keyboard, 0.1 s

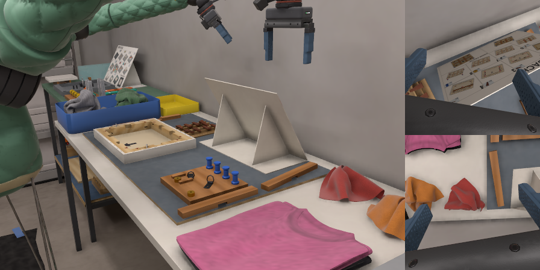R 210 121 1008, 0 100 0, -64 0 76, 110. L 94 106 1542, 59 81 -5, -8 0 -100, 110. Base. Camera 530, -1 30 95, 100 4 0

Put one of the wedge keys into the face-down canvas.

L> a4 r3 w6 q2
